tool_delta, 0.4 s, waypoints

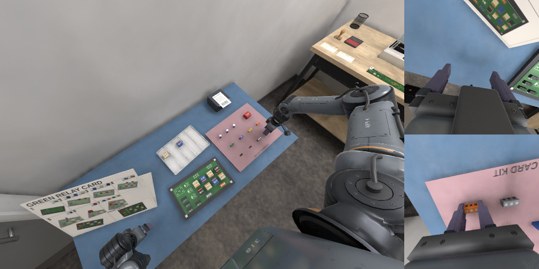R 424 850 432, 0 100 0, -77 0 -63, 30. L -268 778 -124, 0 100 0, 68 0 74, 94. Base. Camera 1738, 0 90 43, 100 0 0

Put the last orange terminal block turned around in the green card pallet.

R500501485500500499491 L500500500 B500500500
